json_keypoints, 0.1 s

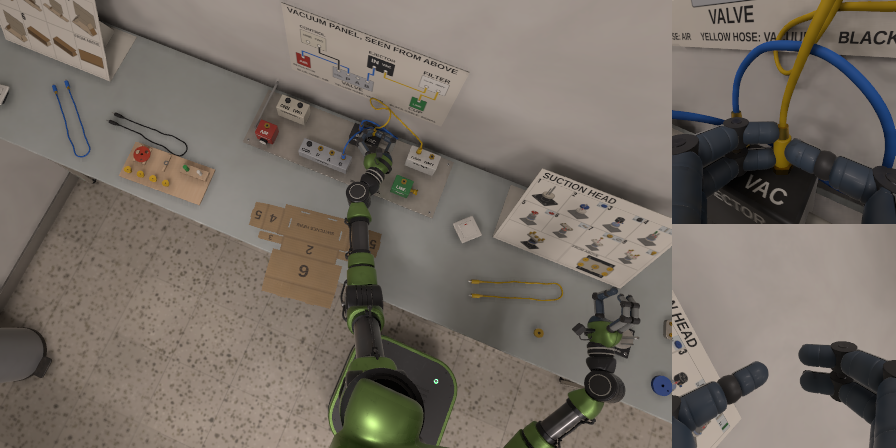R 533 -249 325, 84 16 51, -46 -29 84, 22, tips 0 -20 129, 12 19 131, -12 19 131. L 792 483 81, 88 47 -4, 47 -88 -6, 4, tips 0 9 126, 12 -11 130, -12 -12 131. Base. Camera 169 347 1438, 21 9 -97, 40 -91 0
{"right": {"points": [431.7, -268.5, 263.8, 542.5, -243.3, 307.7, 523.2, -255.7, 343.3], "thumb": [0.0, -20.4, 129.1], "index": [11.5, 19.2, 130.8], "middle": [-11.5, 19.0, 130.9]}, "left": {"points": [686.1, 426.3, 85.8, 797.4, 472.4, 79.9, 786.2, 493.5, 81.3], "thumb": [0.0, 9.2, 125.6], "index": [11.5, -11.4, 130.1], "middle": [-11.5, -12.0, 130.9]}, "base": [0.0, 0.0, 0.000]}

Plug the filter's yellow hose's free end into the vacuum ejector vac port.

{"right": {"points": [432.8, -267.9, 263.7, 543.7, -242.6, 307.4, 524.4, -254.9, 343.1], "thumb": [0.0, -20.8, 129.6], "index": [11.5, 19.1, 130.8], "middle": [-11.5, 18.9, 131.0]}, "left": {"points": [684.5, 425.9, 74.8, 794.8, 473.7, 68.0, 785.4, 491.4, 69.1], "thumb": [0.0, -5.5, 115.4], "index": [11.5, 3.0, 121.9], "middle": [-11.5, 4.1, 121.3]}}
